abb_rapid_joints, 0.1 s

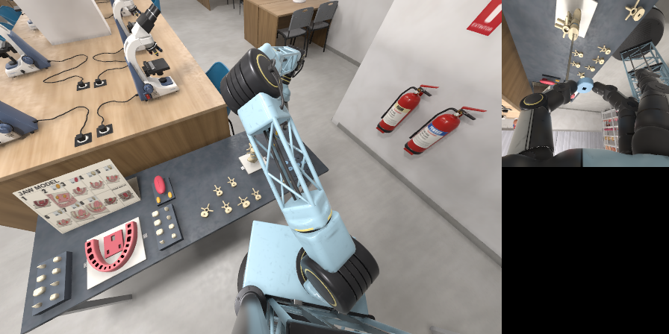R joints -45 55 -60 81 55 102 104, 695 238 410, -44 27 -86, -55 -84 1, 25, tips 0 -26 175, 30 95 176, 0 22 177, -30 96 176. Torso joints 580. Camera 9 215 998, 54 9 -84, 16 -99 0
MoveAbsJ [-45.3,55.1,-59.6,80.9,55.3,101.6,104.1], vmax, fine, tool0;
g_MoveTo 24.8;
Set_thumb [0.0,-26.4,175.1];
Set_index [30.3,95.3,176.3];
Set_middle [0.0,21.7,176.8];
Set_ring [-30.3,95.9,176.1];
Set_torso [579.9];

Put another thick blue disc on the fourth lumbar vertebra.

MoveAbsJ [-46.2,53.7,-56.3,79.7,55.7,100.3,108.6], vmax, fine, tool0;
g_MoveTo 9.9;
Set_thumb [0.0,-14.0,171.1];
Set_index [30.3,95.6,176.3];
Set_middle [0.0,5.2,171.0];
Set_ring [-30.3,95.5,176.2];
Set_torso [581.0];
